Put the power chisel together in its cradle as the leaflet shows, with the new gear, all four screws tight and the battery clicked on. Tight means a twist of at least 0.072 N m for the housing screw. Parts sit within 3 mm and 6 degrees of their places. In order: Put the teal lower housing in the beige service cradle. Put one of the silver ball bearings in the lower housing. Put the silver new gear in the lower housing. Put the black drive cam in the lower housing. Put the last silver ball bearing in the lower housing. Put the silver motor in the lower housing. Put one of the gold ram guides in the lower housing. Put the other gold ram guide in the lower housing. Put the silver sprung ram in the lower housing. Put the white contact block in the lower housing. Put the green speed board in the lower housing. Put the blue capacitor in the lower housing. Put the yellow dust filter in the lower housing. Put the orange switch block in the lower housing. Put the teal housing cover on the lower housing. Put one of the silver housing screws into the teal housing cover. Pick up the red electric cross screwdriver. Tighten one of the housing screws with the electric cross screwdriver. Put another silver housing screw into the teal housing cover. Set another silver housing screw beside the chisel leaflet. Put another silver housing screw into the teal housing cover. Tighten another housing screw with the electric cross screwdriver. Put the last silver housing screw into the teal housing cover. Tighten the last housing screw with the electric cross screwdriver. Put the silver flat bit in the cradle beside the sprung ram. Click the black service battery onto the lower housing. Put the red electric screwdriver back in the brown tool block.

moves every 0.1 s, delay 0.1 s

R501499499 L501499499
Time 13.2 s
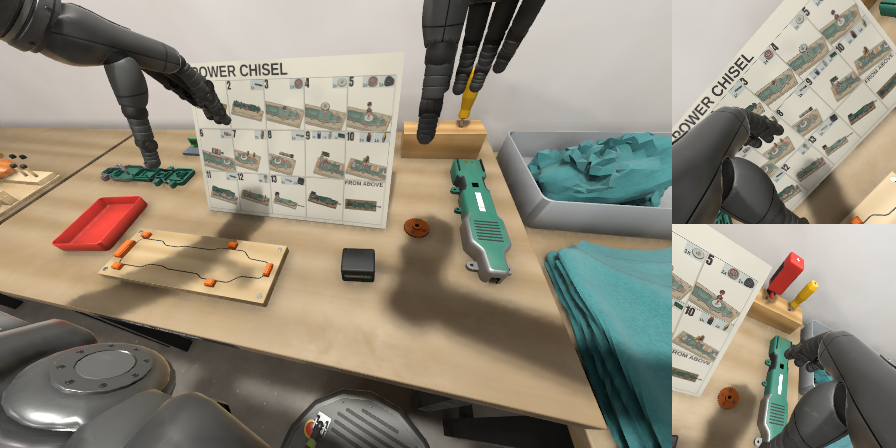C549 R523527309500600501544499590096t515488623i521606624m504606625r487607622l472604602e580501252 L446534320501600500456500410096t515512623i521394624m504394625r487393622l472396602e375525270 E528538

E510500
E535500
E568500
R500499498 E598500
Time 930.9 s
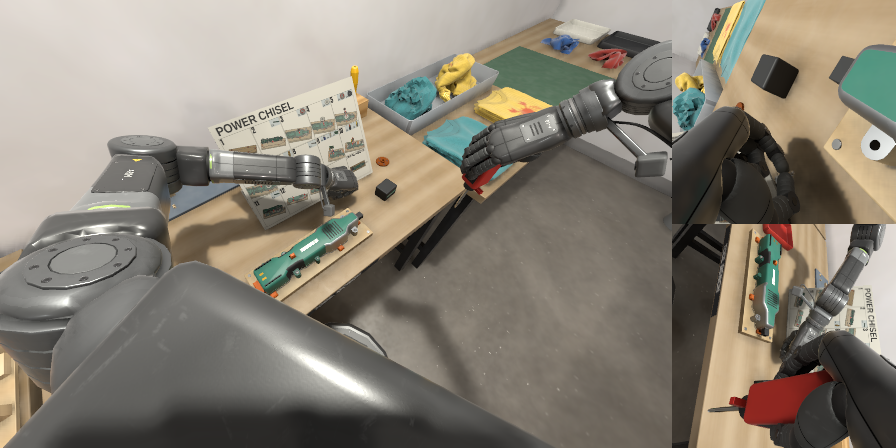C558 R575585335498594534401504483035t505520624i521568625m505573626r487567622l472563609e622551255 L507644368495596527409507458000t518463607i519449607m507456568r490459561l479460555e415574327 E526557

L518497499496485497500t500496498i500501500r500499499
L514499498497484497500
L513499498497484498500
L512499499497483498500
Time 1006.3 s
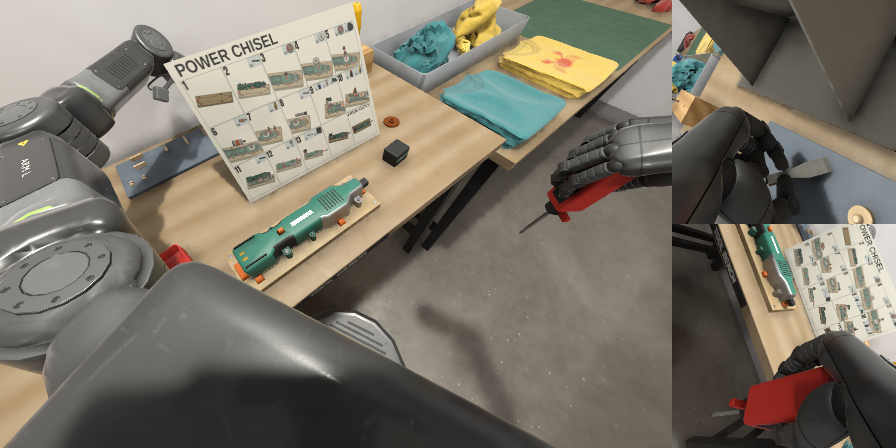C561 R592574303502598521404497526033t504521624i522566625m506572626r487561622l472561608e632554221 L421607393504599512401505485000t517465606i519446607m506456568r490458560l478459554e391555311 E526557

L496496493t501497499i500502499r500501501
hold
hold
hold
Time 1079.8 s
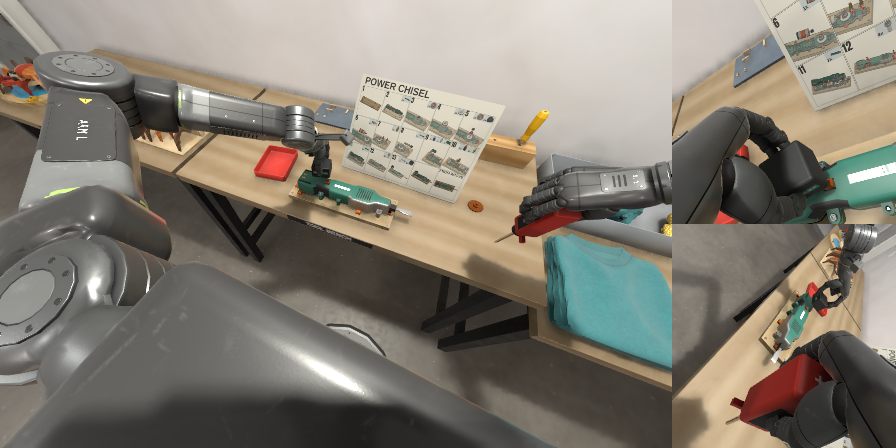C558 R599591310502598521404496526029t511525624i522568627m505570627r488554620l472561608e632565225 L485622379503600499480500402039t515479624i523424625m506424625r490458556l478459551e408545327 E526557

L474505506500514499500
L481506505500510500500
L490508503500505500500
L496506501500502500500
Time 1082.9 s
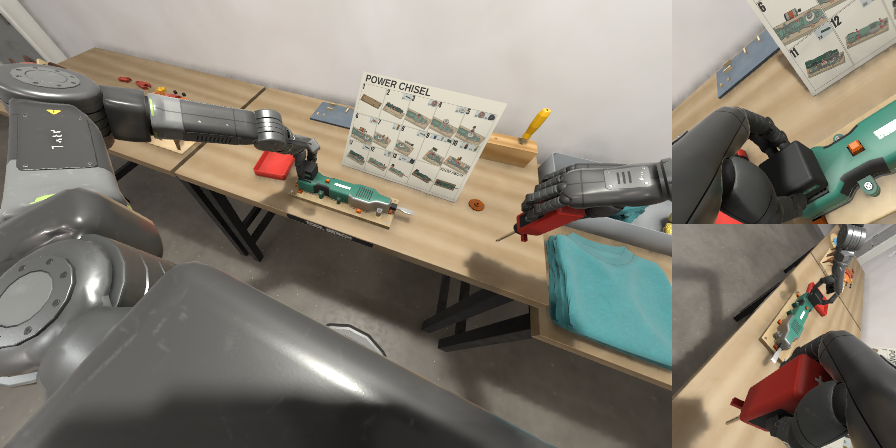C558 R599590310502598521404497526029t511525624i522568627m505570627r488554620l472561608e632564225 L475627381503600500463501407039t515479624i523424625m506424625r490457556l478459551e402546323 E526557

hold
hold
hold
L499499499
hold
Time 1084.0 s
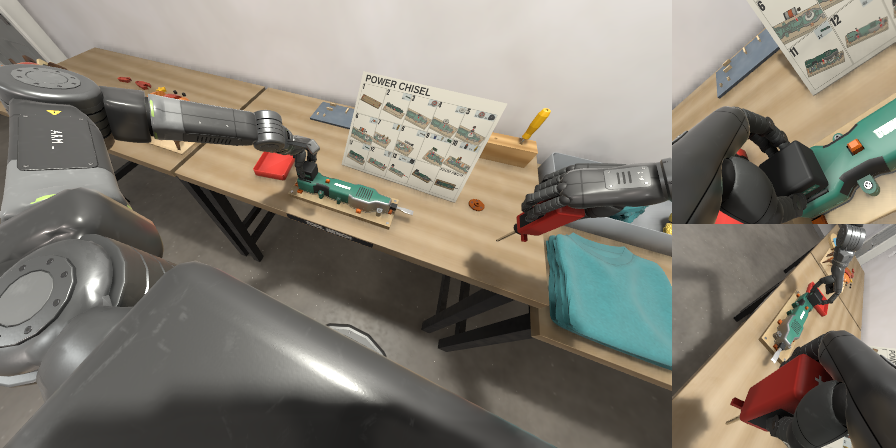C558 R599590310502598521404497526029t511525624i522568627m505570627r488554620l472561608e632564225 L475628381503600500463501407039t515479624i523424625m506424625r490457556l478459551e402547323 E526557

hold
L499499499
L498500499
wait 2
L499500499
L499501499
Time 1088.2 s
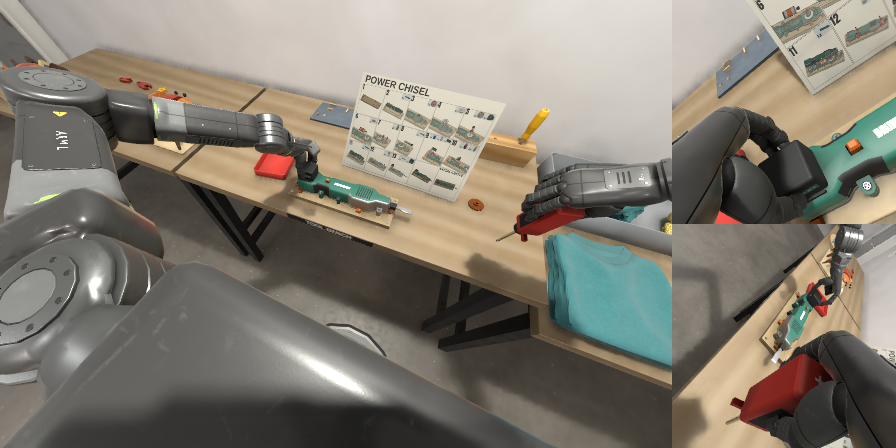C558 R599590311502598521404496526029t511525624i522568627m505570627r488554620l472561608e632565226 L475629382503600500463502407039t515479624i524425625m506424625r490457556l478459551e402548325 E526557

hold
L498509499
L498506499
L498503499
L498500498e500496500
L499498498
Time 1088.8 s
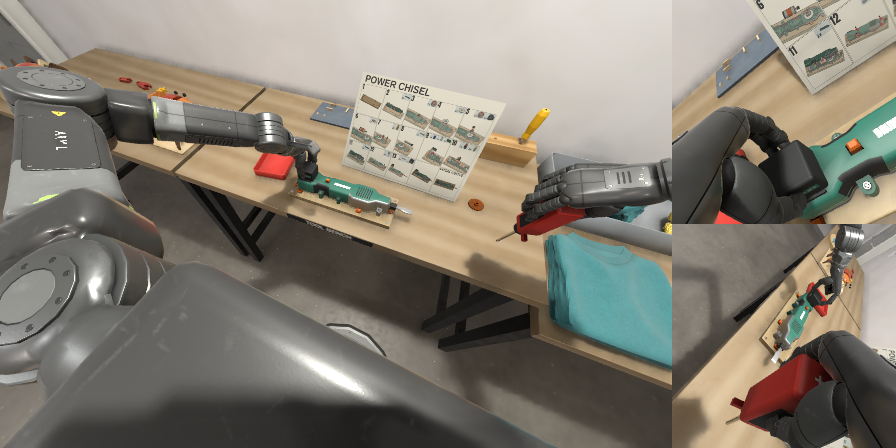C558 R599590311502598521404496526029t511525624i522568627m505570627r488554620l472561608e632564225 L475629382503600500463501407039t515479624i524424625m506424625r490457556l478459551e402547324 E526557

L500497498
L500496498
hold
hold
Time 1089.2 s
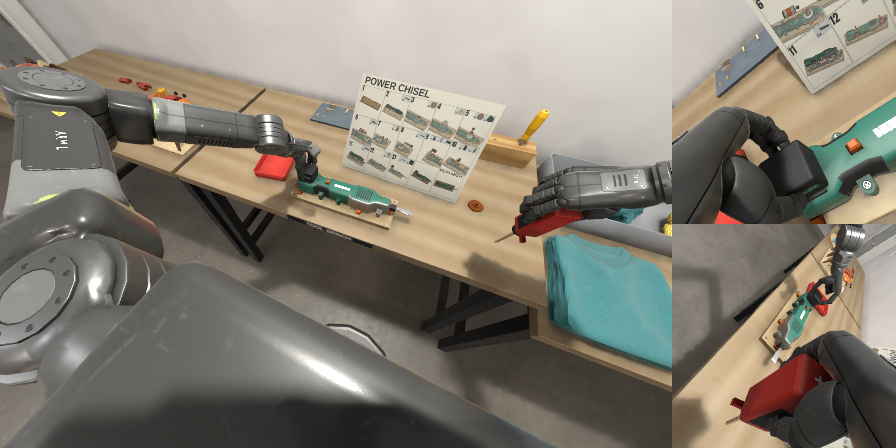C558 R599591310502598521404497526029t511525624i522568627m505570627r488554620l472561608e632565224 L475630381503600500463501407040t516478624i524424625m506424625r490457556l478459551e402547323 E526557

hold
L500496498
L500495498
hold
hold
L500494499
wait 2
L500495499
L500497499
L499498499
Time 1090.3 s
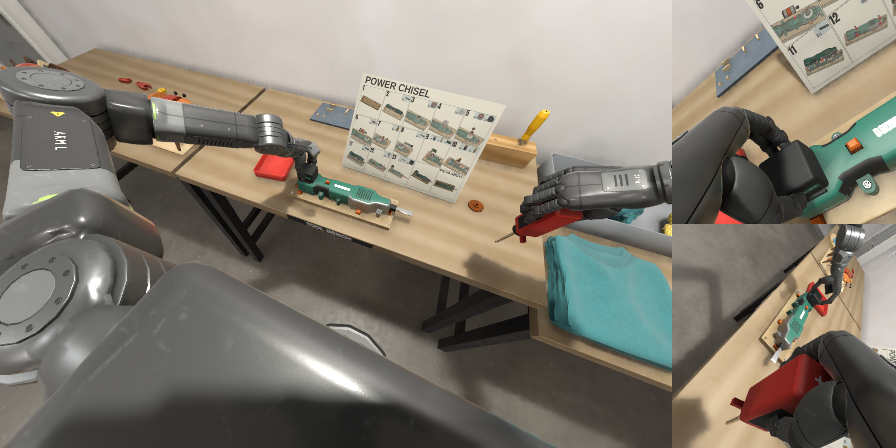C558 R598591310502598521404497526029t511525624i522568627m505570627r488554620l472561608e632565224 L475630380503600499463501407040t516478624i524424625m506424625r490457556l478459551e402547323 E526557

L499499499
Li498519496m499518494
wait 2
L499500499t501482496i499510499m500509498
Lt501500500i501500500m501500500
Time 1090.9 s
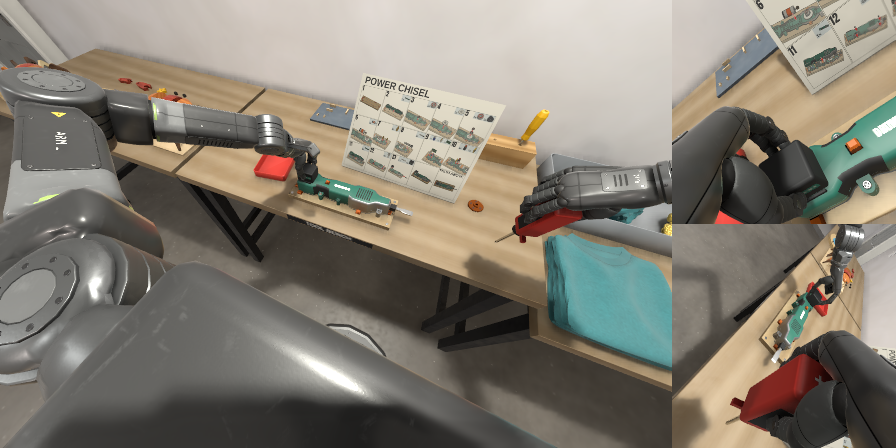C558 R599591310502598521404496526029t511525624i522568627m505570627r488554620l472561608e632565225 L475630381503600500463501407040t516479624i524424626m506424625r490457556l478459551e402548324 E526557

Lt500501500i500499500m500499500
Rt506540483 Lt500501500i500499500m500499500
Lt499501500i500498500m500498500
Lt500502500i500498500m500498500
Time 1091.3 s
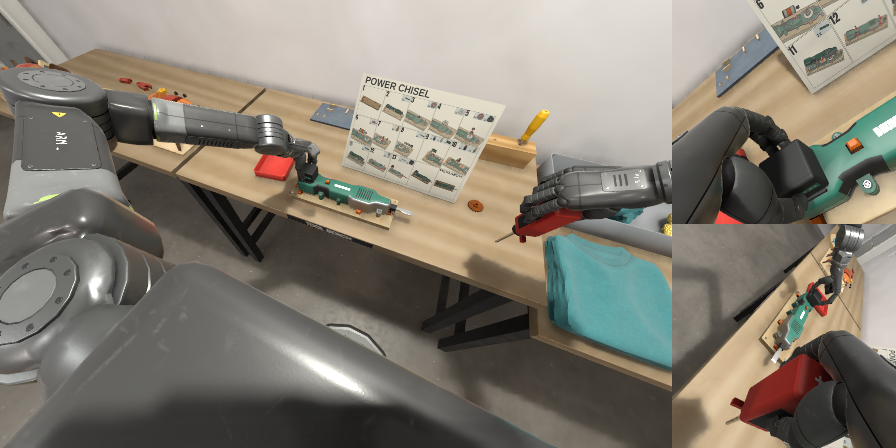C558 R599591310502598521404497526029t511525624i522568627m505570627r488554620l472561608e632565225 L475630381503600500463501407045t516481624i524421626m506421625r490457556l478459551e402548324 E526557

Lt499511500i500492500m500492500r500502503l500500502
Lt499514500i499489500m500489500r500503504l500501503
Lt499510500i500492500m500492500r500502506l501502506
Li500499500m500498500r500500504
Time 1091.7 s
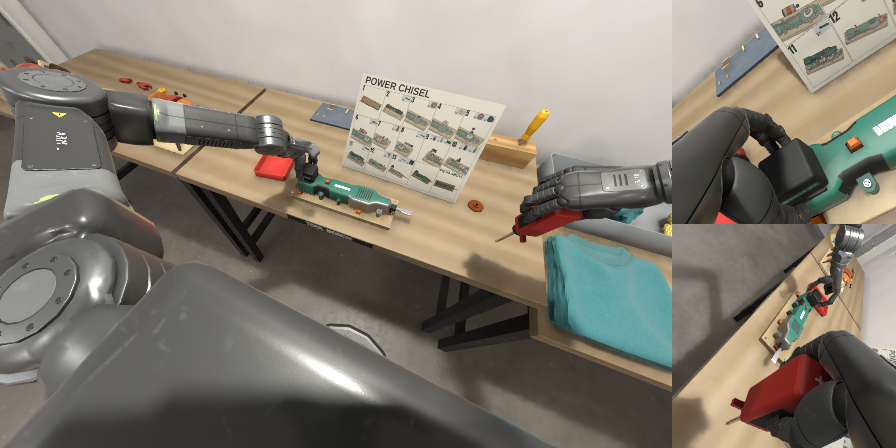C558 R599591310502598521404497526029t511525624i522568627m505570627r488554620l472561608e632565225 L475630381503600500463501407067t515493624i524411626m506411625r490460560l478460554e402548324 E526557

L500498499r500500503l500500503
Lm500502500r500500502l500500502
Lr500500502l500500502
Lr500500502
Lr500500502
hold
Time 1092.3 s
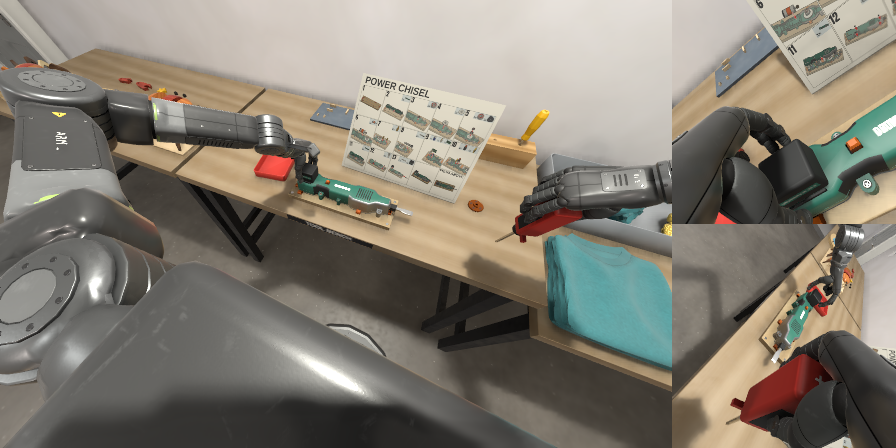C558 R599591310502598521404497526029t511525624i522568627m505570627r488554620l472561608e632565225 L475630381503600500463501407066t515494624i524413626m506413625r490460566l478460559e402548324 E526557

hold
R504497495500502500500 L500493499
R509496490499505501500 L500486499
R515495485499508502500 L500480499
R518495482499509502500 L499477498
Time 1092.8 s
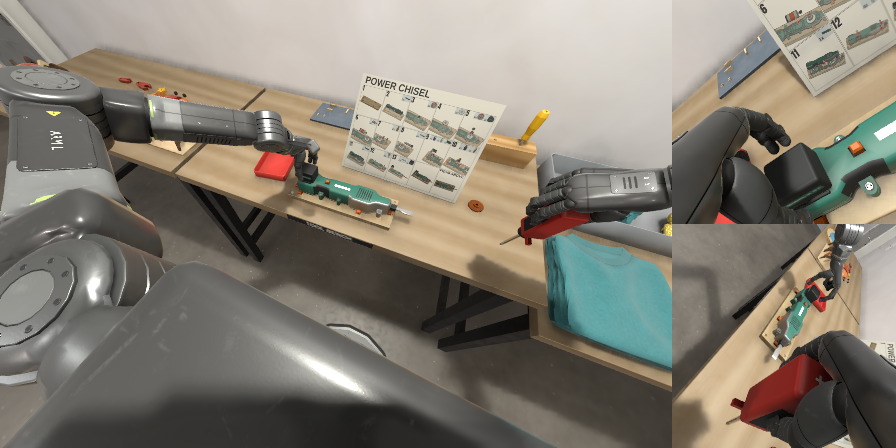C558 R602590307502598520406496532029t511525624i522568627m505570627r488554620l472561608e633564220 L475625381503600500463501407066t515494624i524413626m506413625r490460566l478460559e401546323 E526557

R520496481499510502500t508540483 L497476495
R520497482499509501500 L494478493501499500500
R521496483498510501500 L490481489501498500500
R521495484498510502500 L487485486502498499500
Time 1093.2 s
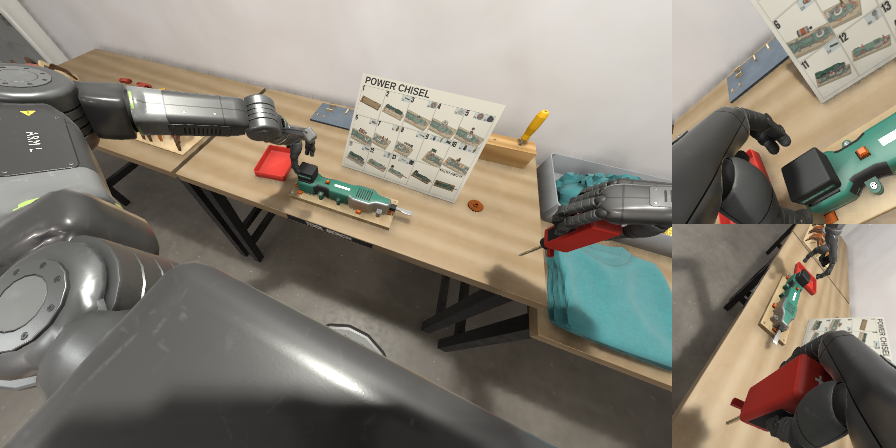C558 R611590300503598518411494545029t511525624i522568627m505570627r488554620l472561608e634562210 L473617379503600501464502407066t515494624i524413626m506413625r490460566l478460559e396545319 E526557

R522495483499510502500 L486486484502498499500
R522495482499509502500 L487487482502498500500
R521496482498509501500 L488487482502498500500
R521496483498510501500 L488487482502497500500
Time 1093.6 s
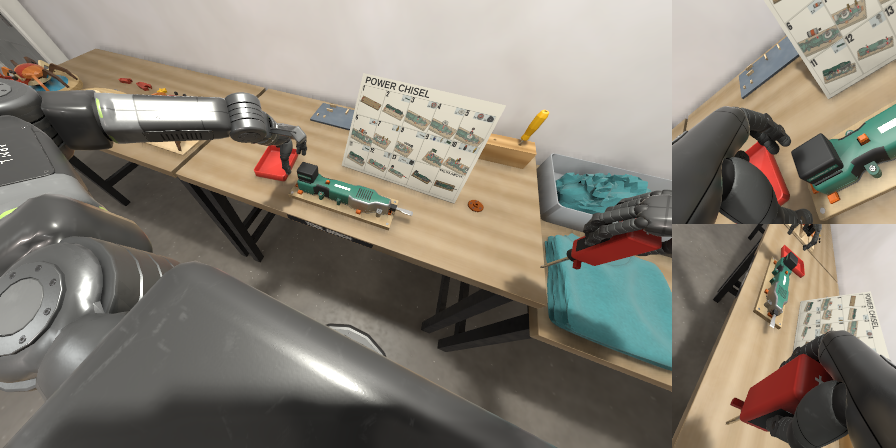C558 R620588293502599515418493557029t511525624i522568627m505570627r488554620l472561608e634559201 L468611372504600504467505406066t515494624i524413626m506413625r490460566l478460559e389546312 E526557

R521496483499510502500 L488486483502497500500
R522495483499510502500 L488486483502498500500
R522495483498510501500 L487486484503498500500
R522495483498510501500 L487487484502498500500
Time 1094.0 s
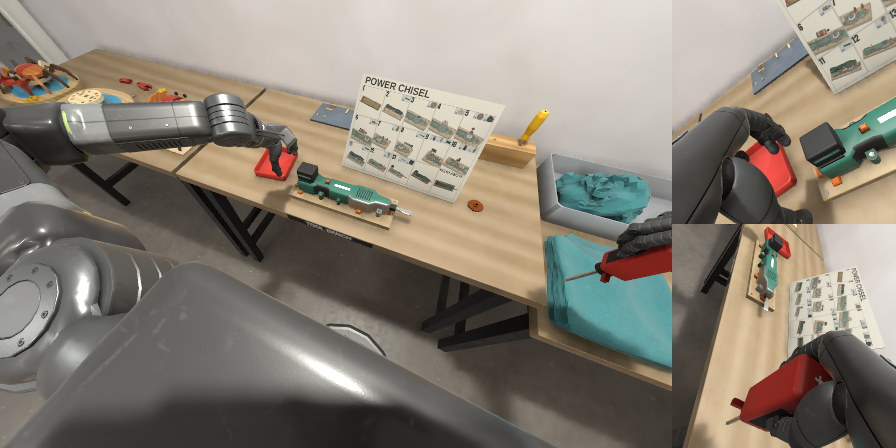C558 R630587287502599513428493569029t511525624i522568627m505570627r488554620l472561608e632555194 L463606365504600508471509405066t515494624i524413626m506413625r490460566l478460559e383548304 E526557

R520496482499509502500 L489490487501498500500
R520496482499509502500 L493494490501499500500
R520496484498510501500 L497497495
R519496485498510501500
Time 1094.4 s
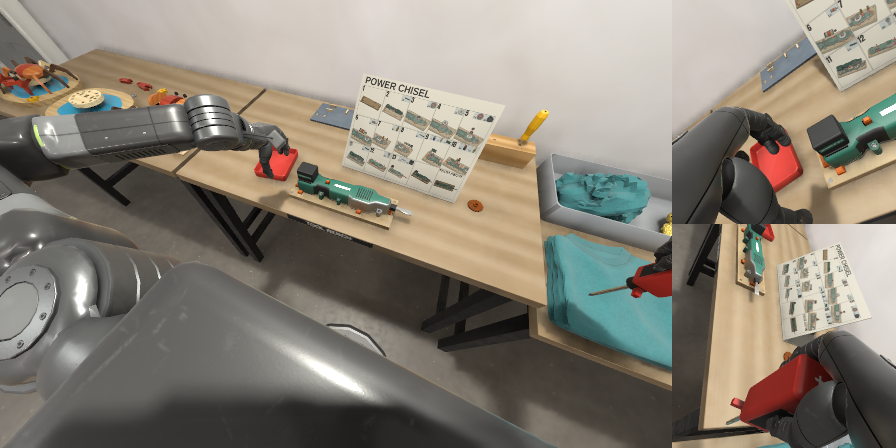C558 R638586280501599510438492578029t511525624i522568627m505570627r488554620l472561608e631552187 L460603361504599510472511404066t515494624i524413626m506413625r490460566l478460559e380550299 E526557

R519497485498510502500
R520496484498510502500
R520496485499510501500
R520495485499510501500 L499499500
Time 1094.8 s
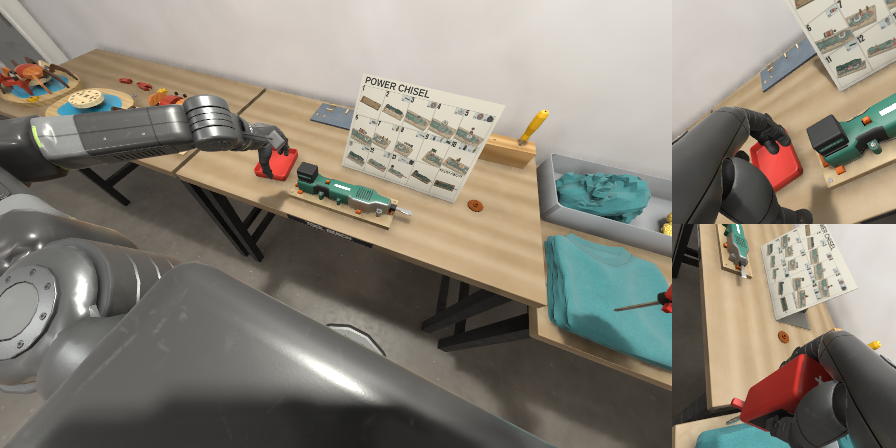C558 R647585273500600508450493587029t511525624i522568627m505570627r488554620l472561608e629549182 L460603361504599510472511404066t515494624i524413626m506413625r490460566l478460559e380550299 E526557

R520495484498509502500
R520495484498509502500
R521495484499510501500
R521495485499510501500
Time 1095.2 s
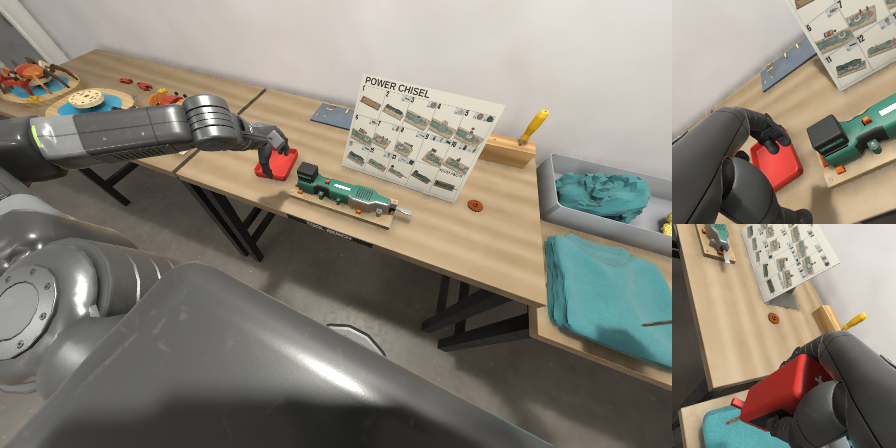C558 R655584266498600506463494593029t511525624i522568627m505570627r488554620l472561608e628547179 L460603361504599510472511404066t515494624i524413626m506413625r490460566l478460559e380550299 E526557

R516496488499507501500
R510497493499504501500
R504497497499502500500 L499500501
hold
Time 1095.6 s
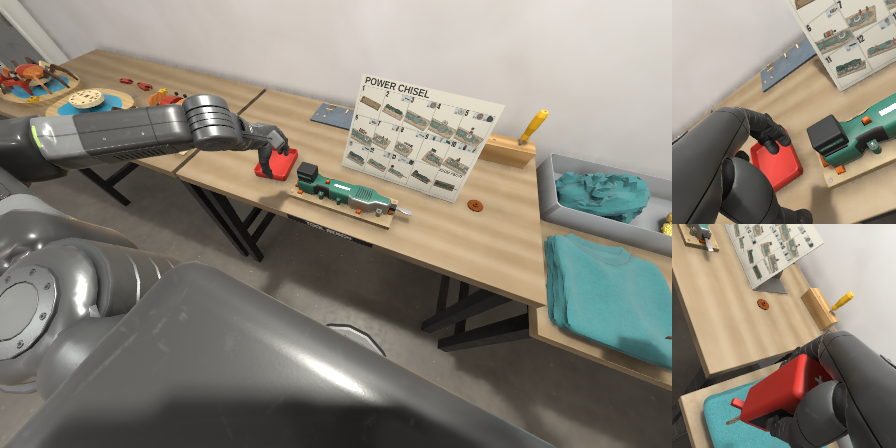C558 R661583263497600505470494595029t511525624i522568627m505570627r488554620l472561608e627546178 L460603361504599510472511404066t515494624i524413626m506413625r490460566l478460559e380550299 E526557

hold
hold
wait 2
R499499501 L499501502
hold
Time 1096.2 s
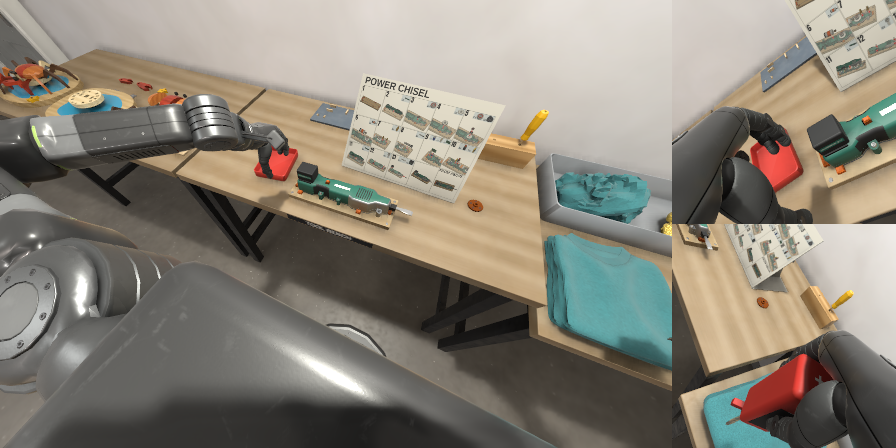C558 R661583263498600505470494595029t511525624i522568627m505570627r488554620l472561608e627546178 L460603361504599510472511404066t515494624i524413626m506413625r490460566l478460559e380550299 E526557

hold
R499498501
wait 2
B505498507
B512495519
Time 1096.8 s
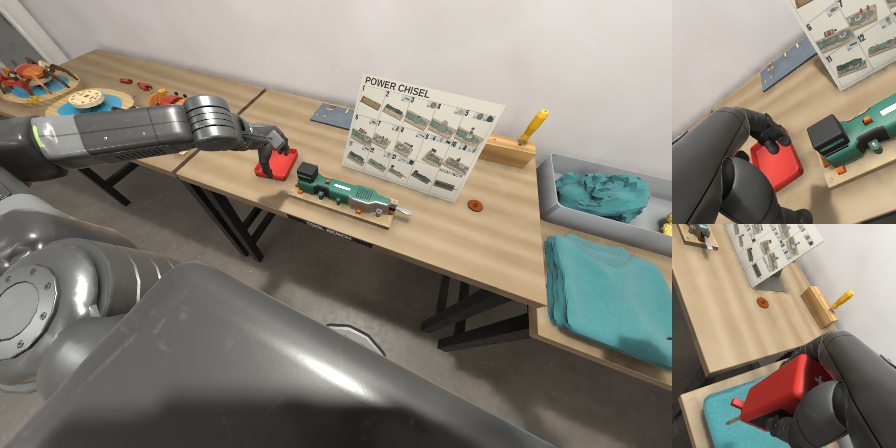C558 R661584263498600505470495595029t511525624i522568627m505570627r488554620l472561608e628546179 L460603362504599510472511404066t515494624i524413626m506413625r490460566l478460559e380550299 E526557

B522492533
B530490544
B537487555
B544485565
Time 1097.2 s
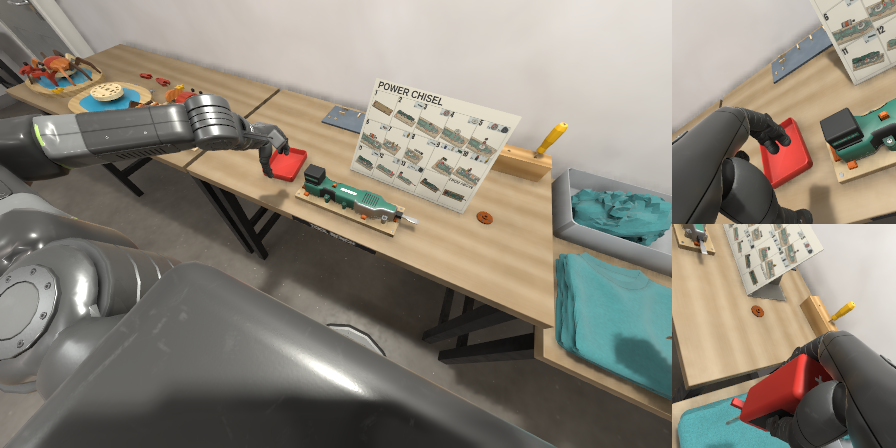C557 R661584264498600505470494595029t511525624i522568627m505570627r488554620l472561608e628546180 L460603362504599510472511404066t515494624i524413626m506413625r490460566l478460559e381549301 E526557

B548484571
B551484575
B552484578
B551484576
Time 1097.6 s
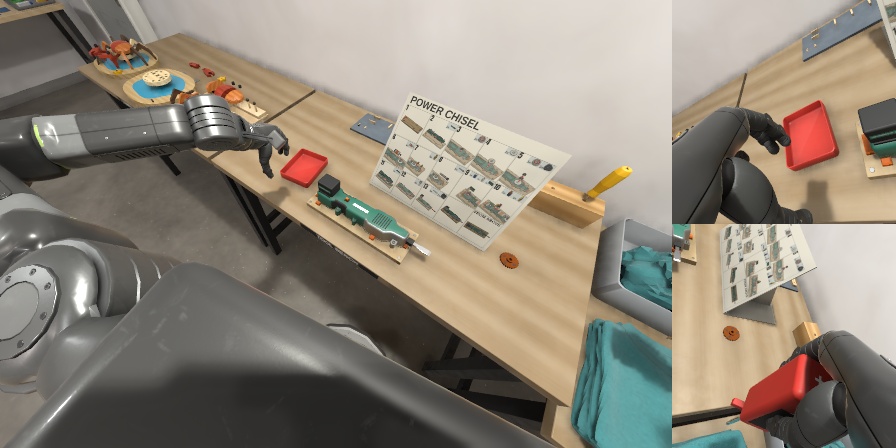C558 R660584263497600505470494595029t511525624i522568627m505570627r488554620l472561608e630546184 L460603362503599510472511404066t515494624i524413626m506413625r490460566l478460559e380550298 E526557

B549484573
B546485568
B540487559
B533489549
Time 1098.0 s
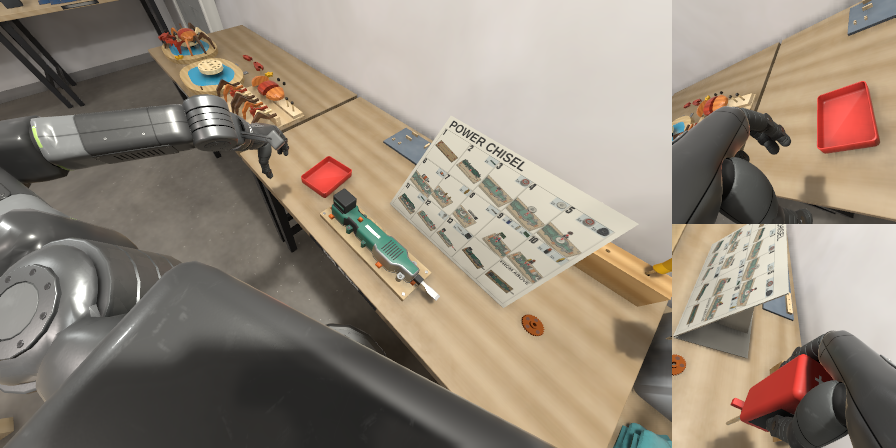C558 R660584263497600505470495595029t511525624i522568627m505570627r488554620l472561608e629546182 L459603362503599510472510404066t515494624i524413626m506413625r490460566l478460559e379550298 E526557

L497499499 B524492536
B516494524
B507497511
hold
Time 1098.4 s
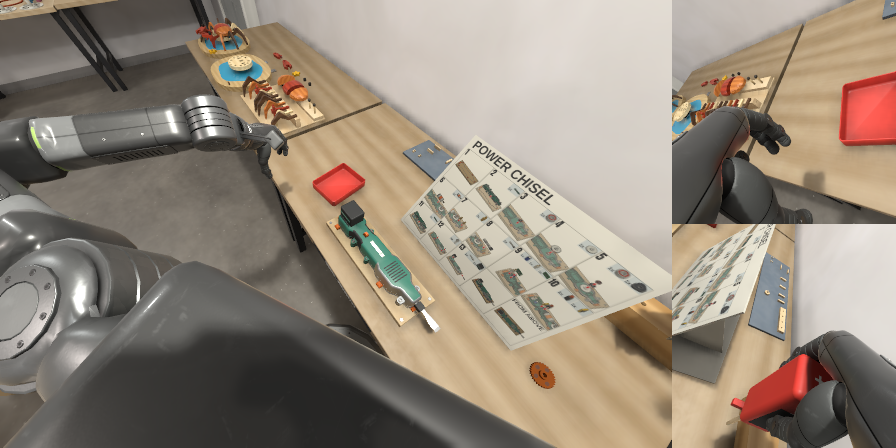C558 R660584262497600505470495595029t511525624i522568627m505570627r488554620l472561608e626546177 L459603361504599510472510404066t515494624i524413626m506413625r490460566l478460559e379550297 E526557

hold
hold
hold
hold
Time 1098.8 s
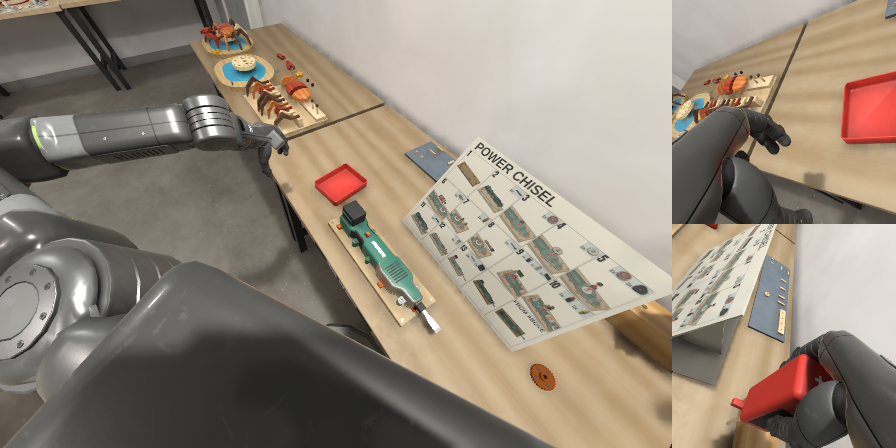C558 R661583263498600505470494595029t511525624i522568627m505570627r488554620l472561608e628546178 L460603362504599510472511404066t515494624i524413626m506413625r490460566l478460559e380550300 E526557

E494499
E474495
E443488
E408481
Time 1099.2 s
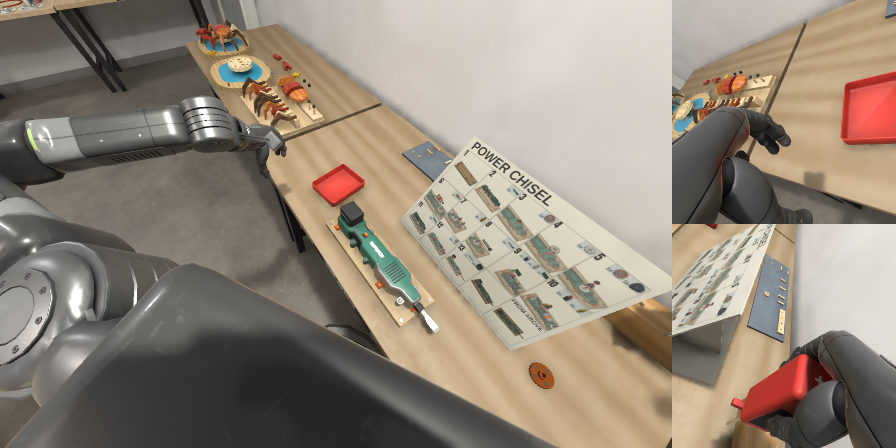C557 R659584271497600505465495594029t511525624i522568627m505570627r488554620l472561608e630546184 L453603359503599510477511403066t515494624i524413626m506413625r490460566l478460559e376550292 E523557

E380476
E363473
E361472
E372474
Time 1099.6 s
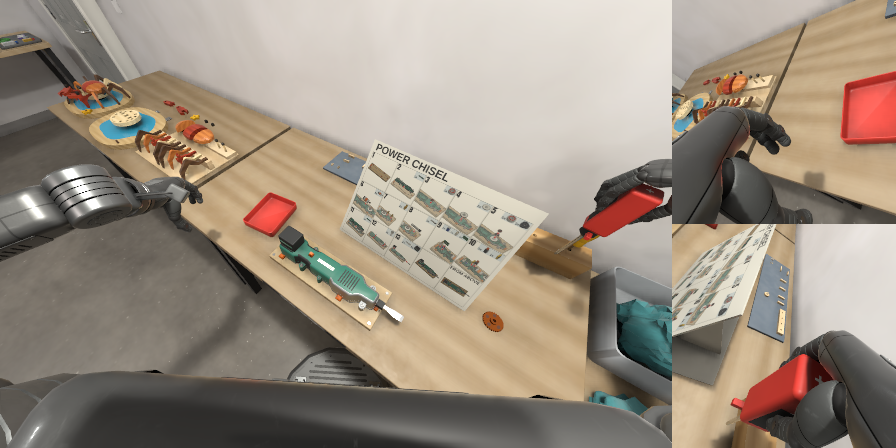C551 R620586340495600503425494566029t511525624i522568627m505570627r488554620l472561608e636548250 L398605320498599510526511404066t515494624i524413626m506413625r490460566l478460559e362552225 E494551

E397479
E433487
hold
hold
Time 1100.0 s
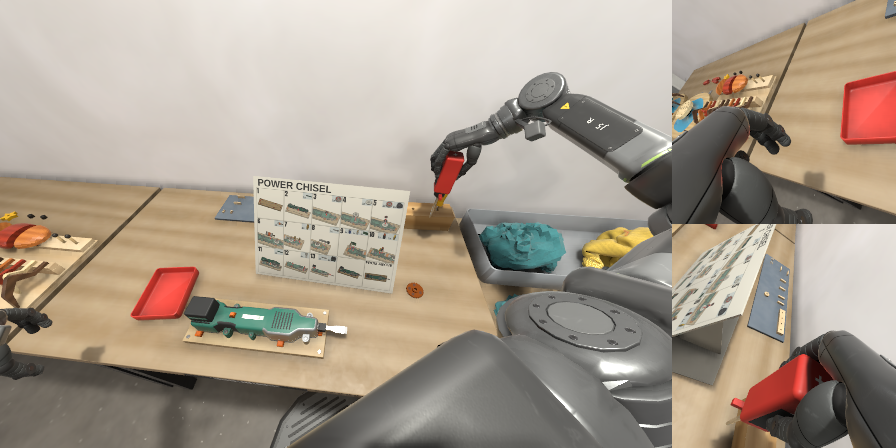C547 R564588379494600501405494529029t511525624i522568627m505570627r488554620l472561608e616550303 L369607268494599509563511423066t515494624i524413626m506413625r490460566l478460559e376554167 E470546

hold
hold
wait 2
R498499505t509541483
R496501511
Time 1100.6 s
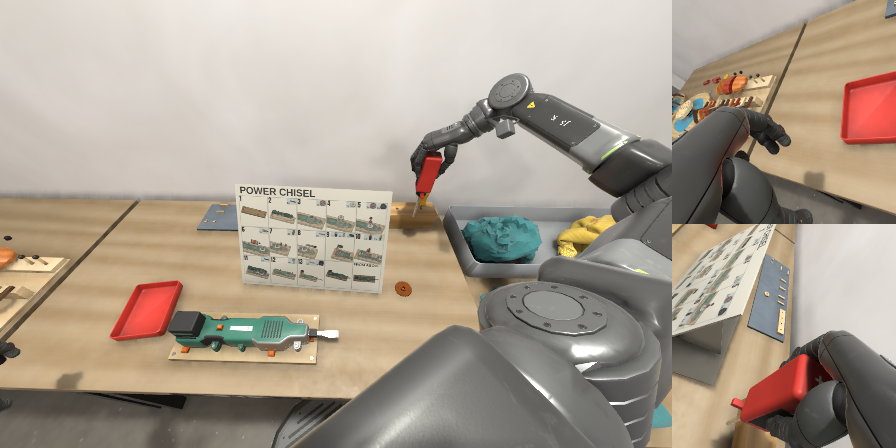C546 R560588380494600501404495527029t511525624i522568627m505570627r488554620l472561608e613550307 L368607265494599508565511425066t515494624i524413626m506413625r490460566l478460559e378554164 E469546

R494502517
R494502520
R494502521500501500500
R493503520
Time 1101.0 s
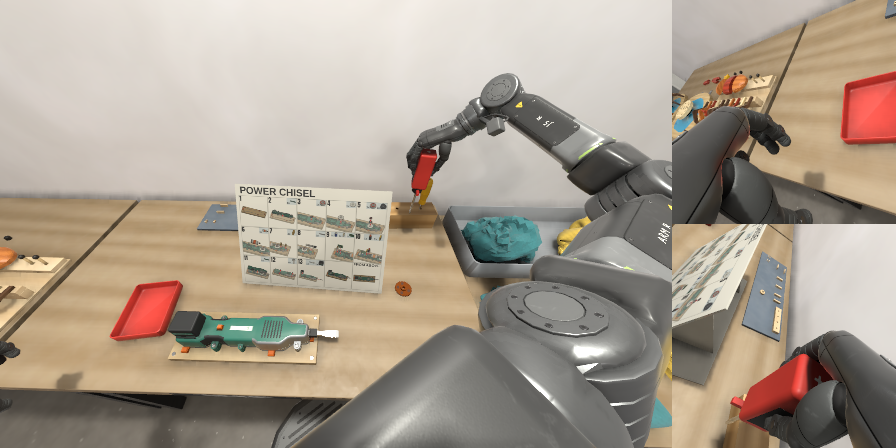C546 R558589387494600500404494527029t513525624i521569627m505570627r488554620l472561608e608556314 L368607265494599508565511425066t515494624i524413626m506413625r490460566l478460559e378554164 E469546

R493503520
R494503520
R494503520t506541483
R494505519500501500500
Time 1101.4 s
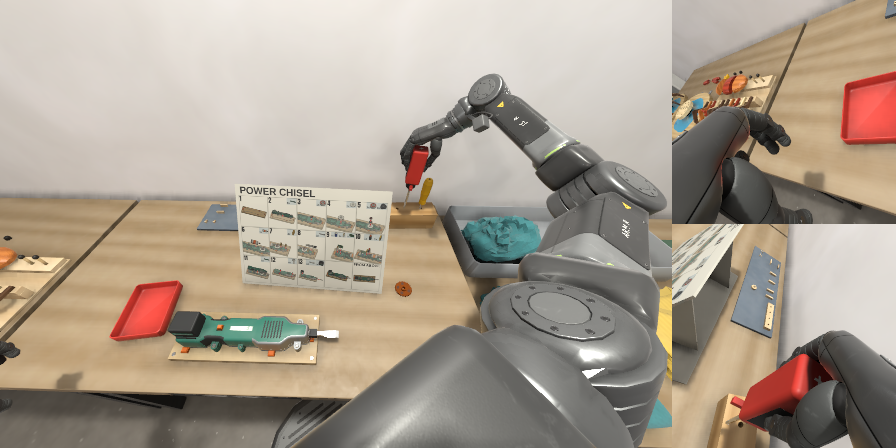C546 R556591396494600500404494528029t513525624i521569627m505570627r488554620l472561608e600560321 L368607265494599508565511425066t515494624i524413626m506413625r490460566l478460559e378554164 E469546

R495507517
R496510515
R497508511
R498506507
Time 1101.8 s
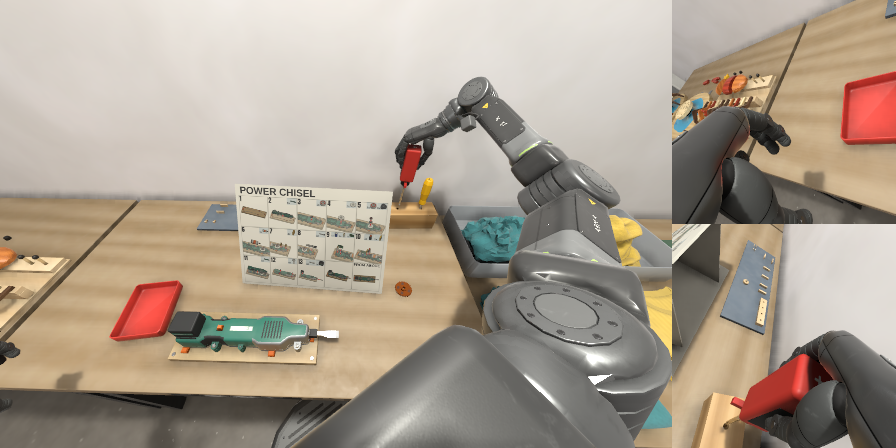C546 R554596403494600500404494528029t512525624i521568627m505570627r488554620l472561608e594563327 L368607265494599508565511425066t515494624i524413626m506413625r490460566l478460559e378554164 E469546

R499501503
hold
hold
hold
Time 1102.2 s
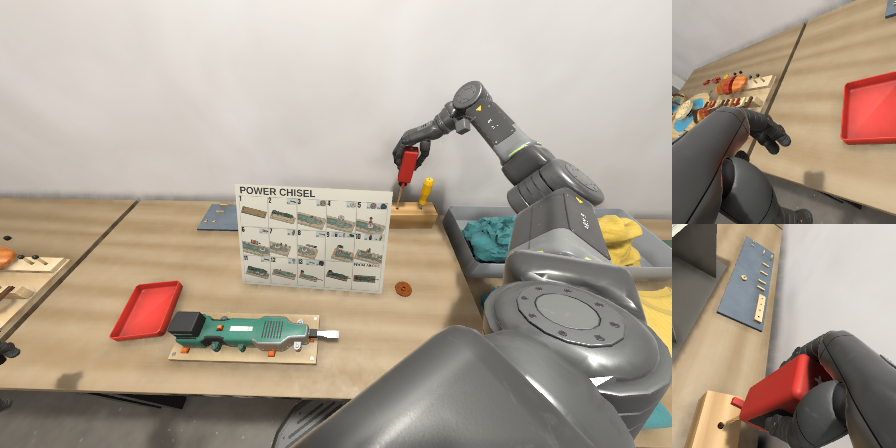C546 R554597405494600500404494528029t512525624i521568627m505570627r488554620l472561608e593563327 L368607265494599508565510425066t515494624i524413626m506413625r490460566l478460559e378554164 E469546

hold
Rt505541483
hold
R500497498
hold
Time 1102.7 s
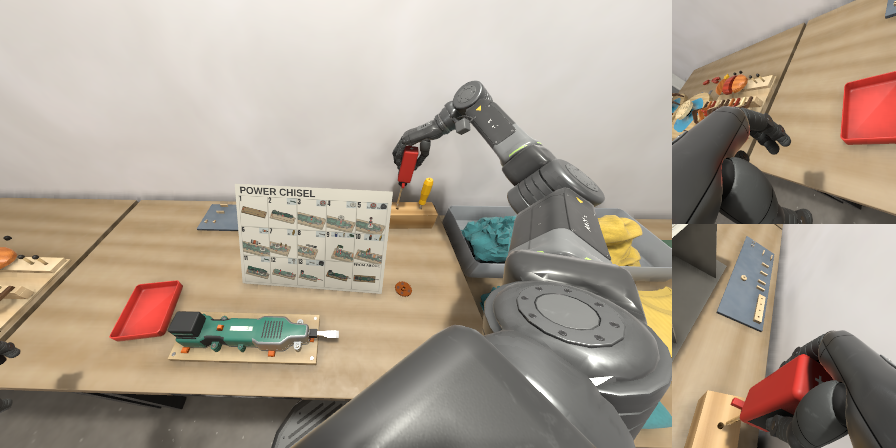C546 R554597405494600500404494528029t511525624i521568627m505570627r488554620l472561608e593563327 L368607265494599508565510425066t515494624i524413626m506413625r490460566l478460559e378554164 E469546

hold
R500498499
hold
R500499498
R501500496
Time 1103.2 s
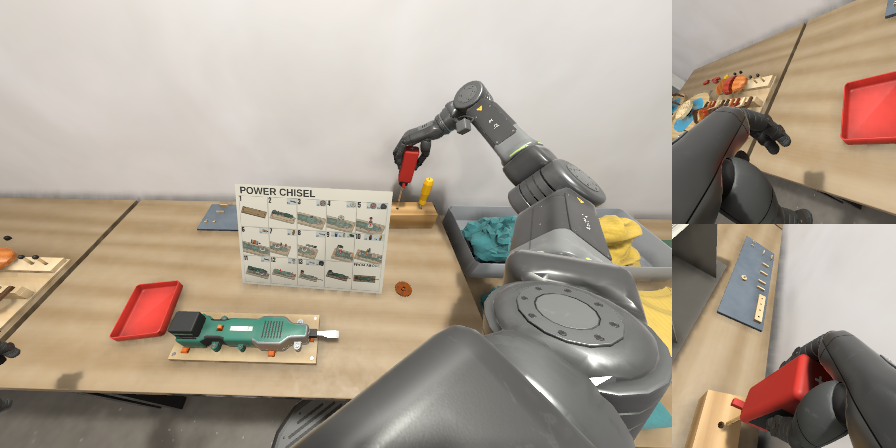C546 R554597405494600500404494528029t511525624i521568627m505570627r488554620l472561608e593563327 L368607265494599508565510425066t515494624i524413626m506413625r490460566l478460559e378554164 E469546

R501502496
R501504498
R500502499
hold
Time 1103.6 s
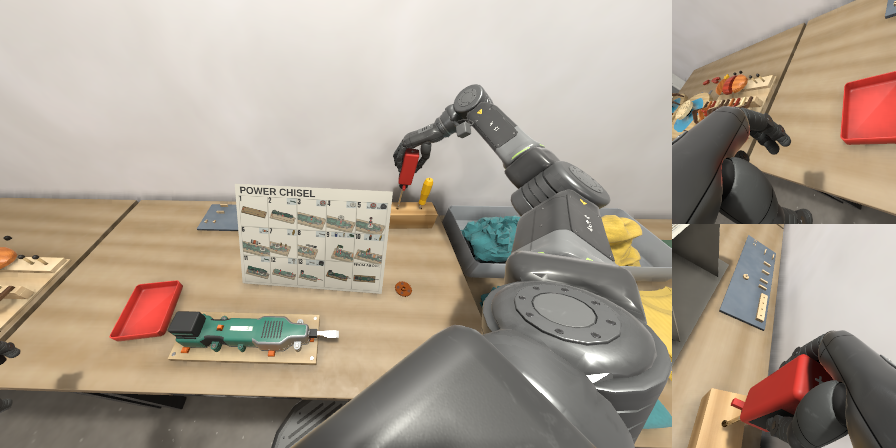C546 R555599404494600500404494528029t511525624i521568627m505570627r488554620l472561608e594563326 L368607265494599508565511425066t515494624i524413626m506413625r490460566l478460559e378554164 E469546

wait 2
R499498498
R498499498
R498501498
R499502498
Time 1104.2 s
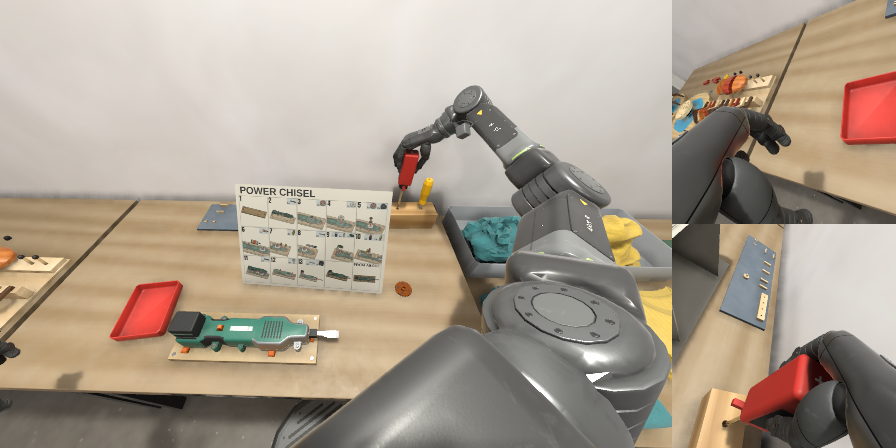C546 R554599404494600500404494528029t511525624i521568627m505570627r488554620l472561608e595564326 L368607265494599508565511425066t515494624i524413626m506413625r490460566l478460559e378554164 E469546

R499504498
R499505498
R499505499
R500505499
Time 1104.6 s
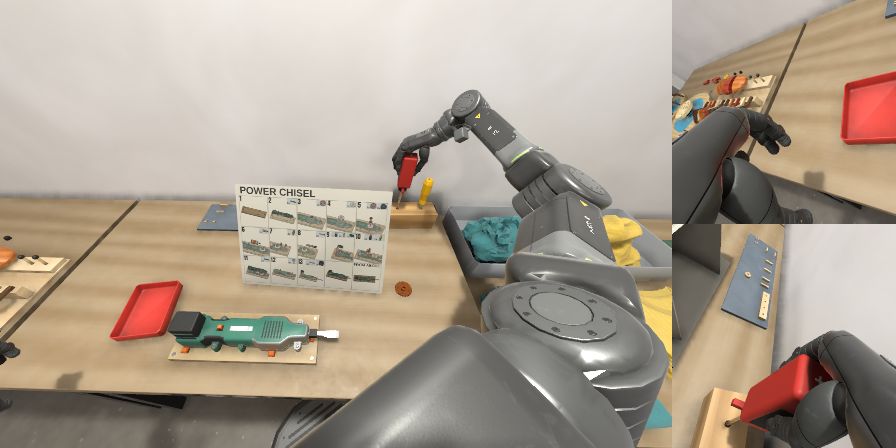C546 R554602403494600500404494528029t511525624i521568627m505570627r488554620l472561608e595564325 L368607265494599508565510425066t515494624i524413626m506413625r490460566l478460559e378554164 E469546

R500505499
R500505499
hold
hold
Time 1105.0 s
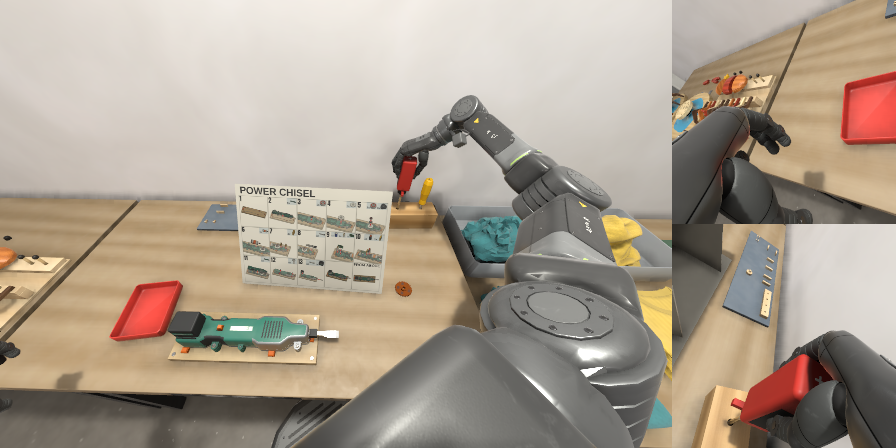C546 R554605403494600500404494528029t511525624i521568627m505570627r488554620l472561608e595565325 L368607265494599508565510425066t515494624i524413626m506413625r490460566l478460559e378554164 E469546

hold
R499502499
R499506499
R499509499
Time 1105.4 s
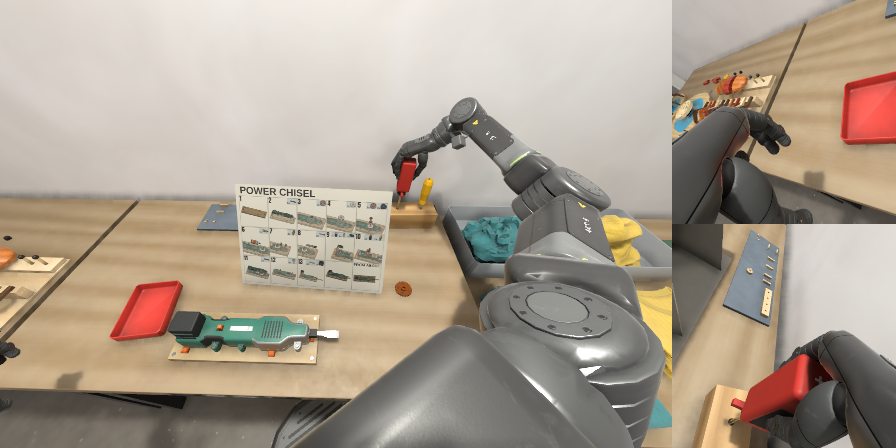C546 R554607403494600500404494528029t511525624i521568627m505570627r488554620l472561608e595566325 L368607265494599508565510425066t515494624i524413626m506413625r490460566l478460559e378554164 E469546

R500509498
R500509498
R500509499
R499508500
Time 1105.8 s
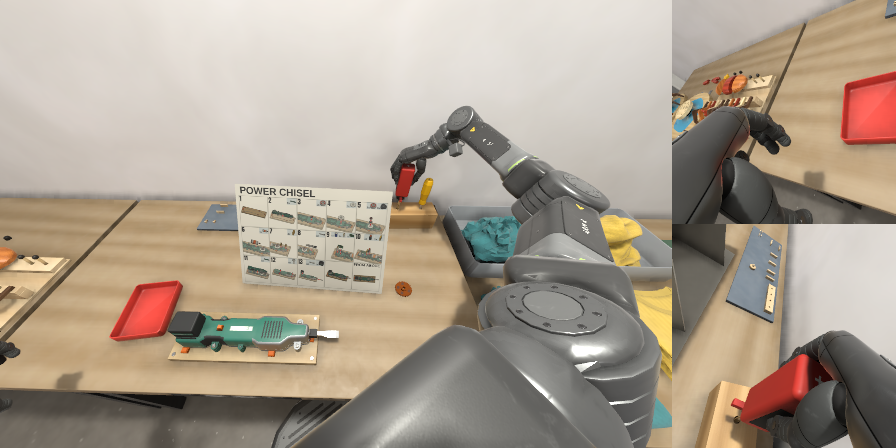C546 R554612403494600500404494528029t511525624i521568627m505570627r488554620l472561608e595567325 L368607265494599508565511425066t515494624i524413626m506413625r490460566l478460559e378554164 E469546

R499507500
R500504500
R500502499
hold
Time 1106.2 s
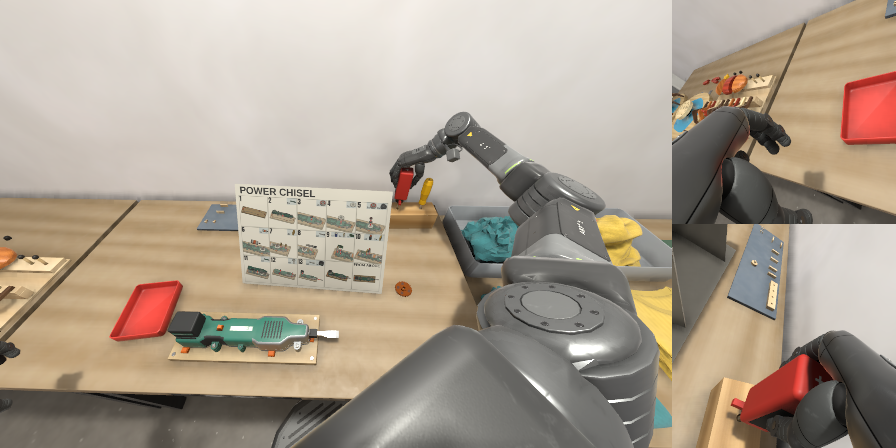C546 R554614403494600500404494529029t511525624i521568627m505570627r488554620l472561608e595568325 L368607265494599508565510425066t515494624i524413626m506413625r490460566l478460559e378554164 E469546

hold
hold
R499498499
R500500499
hold
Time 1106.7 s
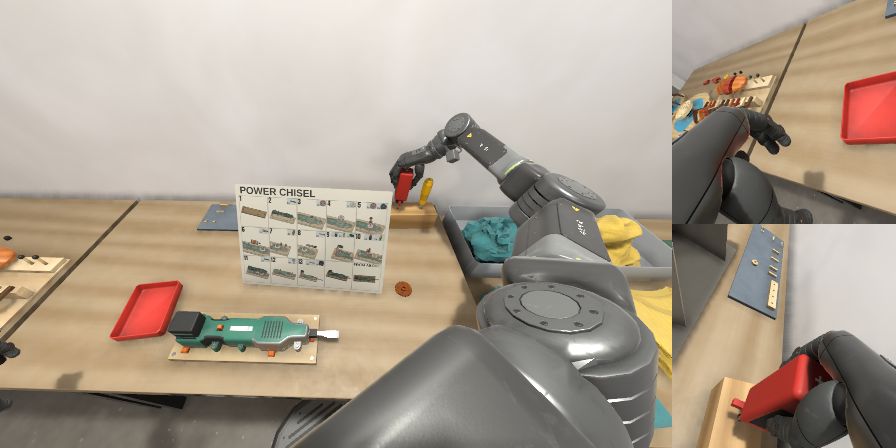C546 R554615403494600500404494528029t511525624i521568627m505570627r488554620l472561608e595568325 L368607265494599508565510425066t515494624i524413626m506413625r490460566l478460559e378554164 E469546

hold
hold
R499499499
R499500499
hold
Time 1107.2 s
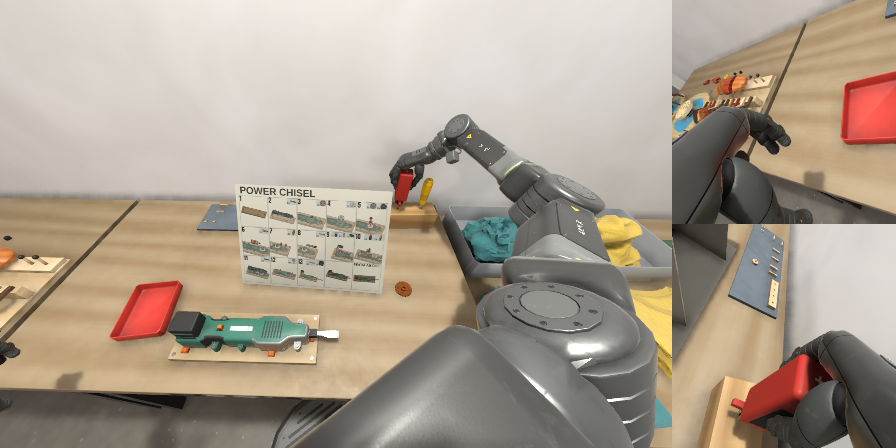C546 R554616403494600500404494528029t511525624i521568627m505570627r488554620l472561608e595568325 L368607265494599508565510425066t515494624i524413626m506413625r490460566l478460559e378554164 E469546

hold
hold
R500499499
hold
R500499498
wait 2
